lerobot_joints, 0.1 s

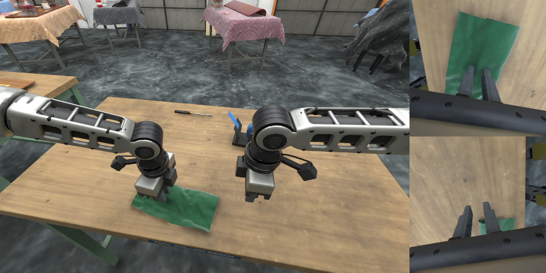R joints 83 36 -95 119 81 -85 1, 351 -98 931, 0 0 -100, -99 13 0, 21. L joints 94 36 -118 115 82 -65 -23, 365 130 878, 0 0 -100, 97 -23 0, 16. Torso joints 447. Base. Camera 123 4 1326, 73 3 -68, 5 -100 0
{"right_j1.pos": 83.3, "right_j2.pos": 36.0, "right_j3.pos": -95.2, "right_j4.pos": 119.3, "right_j5.pos": 80.6, "right_j6.pos": -84.7, "right_j7.pos": 1.3, "right_grip.pos": 20, "left_j1.pos": 94.2, "left_j2.pos": 36.2, "left_j3.pos": -118.2, "left_j4.pos": 115.3, "left_j5.pos": 81.5, "left_j6.pos": -65.3, "left_j7.pos": -22.9, "left_grip.pos": 14, "t1.pos": 446.8, "forward.pos": 0.0, "left.pos": 0.0, "turn_left.pos": 0.0}

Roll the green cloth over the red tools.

{"right_j1.pos": 83.3, "right_j2.pos": 35.9, "right_j3.pos": -95.2, "right_j4.pos": 119.2, "right_j5.pos": 80.6, "right_j6.pos": -84.7, "right_j7.pos": 1.2, "right_grip.pos": 20, "left_j1.pos": 93.9, "left_j2.pos": 35.7, "left_j3.pos": -118.0, "left_j4.pos": 114.1, "left_j5.pos": 81.9, "left_j6.pos": -65.2, "left_j7.pos": -23.8, "left_grip.pos": 15, "t1.pos": 446.7, "forward.pos": -0.1, "left.pos": 0.1, "turn_left.pos": 0.0}
